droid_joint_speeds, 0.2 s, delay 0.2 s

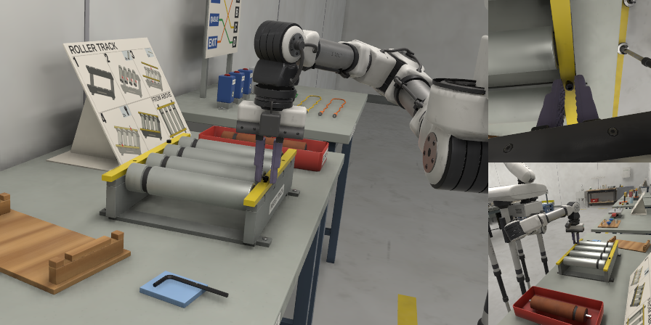R joints 76 100 -69 136 -68 98 -35, 546 -30 100, 0 -1 -100, -99 -15 0, 14. Torso joints 529. Base. Camera 353 880 377, 24 -93 -27, -96 -27 9

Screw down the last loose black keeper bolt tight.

[-0.02, -0.02, 0.01, 0.01, -0.02, 0.03, -2.09, 0.87, 0.000, 0.000, 0.000, 0.00]
